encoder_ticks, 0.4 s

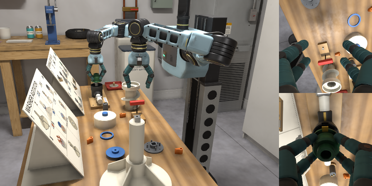R joints 97 34 -95 94 -85 89 62, 495 -119 132, 0 0 -100, -100 5 0, 27, tips 19 -21 130, 19 22 131, -19 22 131, -19 -20 131. L joints 144 75 -125 123 -69 98 31, 370 300 229, 0 -1 -100, 97 -25 0, 59, tips 19 38 131, 19 -38 131, -19 -38 131, -19 38 131. Torso joints 620. Base. Camera 636 1230 568, -26 -89 -37, -96 27 2
3152,2436,971,3112,1085,3058,2751,27,19,-21,130,19,22,131,-19,22,131,-19,-20,131,3690,2899,629,3445,1260,3166,2397,59,19,38,131,19,-38,131,-19,-38,131,-19,38,131,620,0,0,2048

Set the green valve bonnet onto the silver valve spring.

3142,2436,966,3113,1077,3047,2751,12,18,-9,126,20,1,123,-18,2,123,-18,-1,123,3690,2899,629,3445,1261,3166,2397,60,19,37,131,19,-37,131,-19,-37,131,-19,37,131,620,0,0,2048
